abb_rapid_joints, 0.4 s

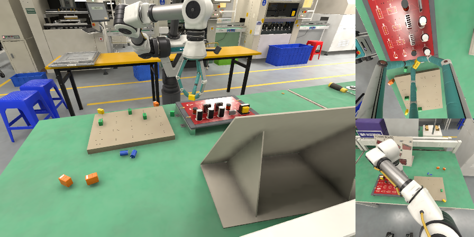R joints 142 22 -107 73 119 -94 92, 758 -121 102, 0 0 -100, 72 -70 0, 16, tips 0 -8 195, 17 4 198, -17 4 198. Torso joints 112. Base. Camera 1366 -376 398, -81 26 -53, 30 95 0
MoveAbsJ [141.8,21.7,-107.5,73.0,118.6,-94.0,92.0], vmax, fine, tool0;
g_MoveTo 16.0;
Set_thumb [0.0,-8.0,194.9];
Set_index [17.2,4.1,198.0];
Set_middle [-17.1,3.8,198.0];
Set_torso [111.8];
Set_base [0.0,0.0,0.0];

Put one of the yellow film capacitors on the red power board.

MoveAbsJ [138.1,9.8,-101.6,65.7,117.2,-95.3,73.8], vmax, fine, tool0;
g_MoveTo 1.3;
Set_thumb [0.0,-7.8,194.8];
Set_index [1.4,1.0,193.1];
Set_middle [-1.4,0.8,193.2];
